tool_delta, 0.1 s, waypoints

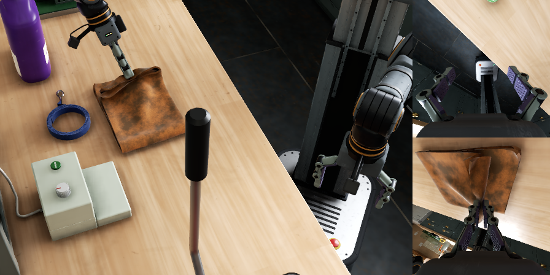R -173 1021 1115, 38 89 -24, -29 36 89, 6. L 303 899 647, 0 100 0, -92 0 39, 106. Camera 1103, 3 75 66, 100 -3 0

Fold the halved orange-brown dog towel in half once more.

R511543529503510498498 L500500500500500500500
